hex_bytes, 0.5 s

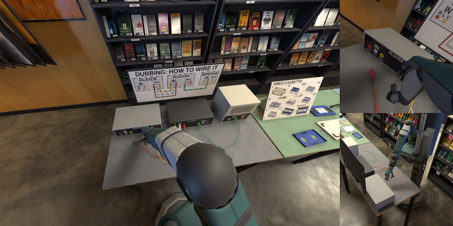R -165 682 329, -23 97 -10, -26 4 97, 14, tips 18 26 106, 17 68 107, 6 44 74. Base. Head 57 51. Camera 750, 0 78 62, 100 0 0

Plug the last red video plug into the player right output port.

8B68178427B077C6BCD81800800800800800800800800800800800800800800
